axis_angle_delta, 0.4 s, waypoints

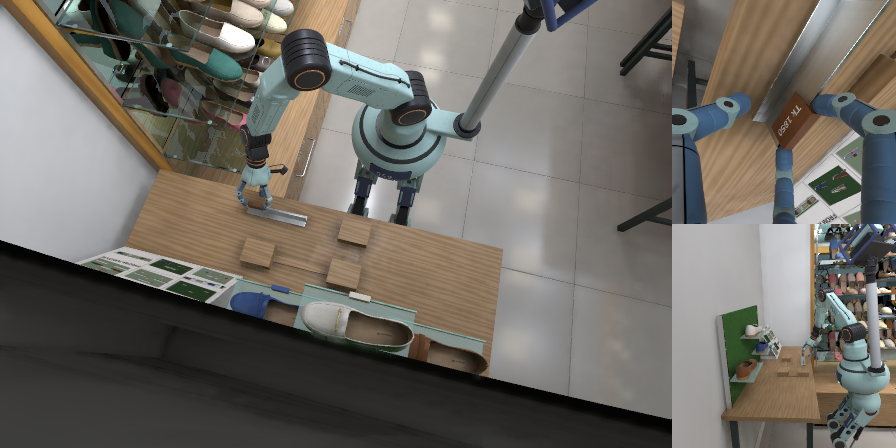R 280 -414 51, 47 -1 -88, 88 -1 47, 62, tips 0 -41 147, 33 19 147, -33 19 147. Base. Camera 737 -12 1291, -33 -9 -94, -24 97 -1

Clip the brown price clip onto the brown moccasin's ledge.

position: 0.0 0.0 0.0; rotation: 0.12 -0.07 0.99 0.3; gripper: 4.3; thumb: 0.0 0.0 0.0; index: -2.1 -1.0 -0.5; middle: 2.1 -1.2 -0.5
base: 0.0 0.0 0.0
